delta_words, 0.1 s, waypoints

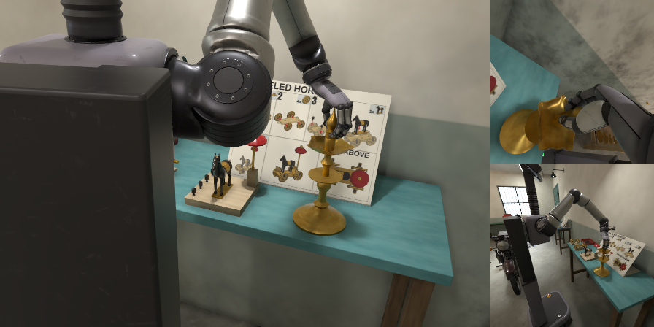R 212 329 852, 0 100 0, 71 0 -71, 13, tips 15 27 104, 18 49 104, 4 56 106, -11 50 103. Base. Camera 566, 2 44 90, 100 -4 0

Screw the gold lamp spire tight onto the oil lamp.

R left 1 tipaway 0 open 8t499495500i500505500m500504500r500506500 B500501500
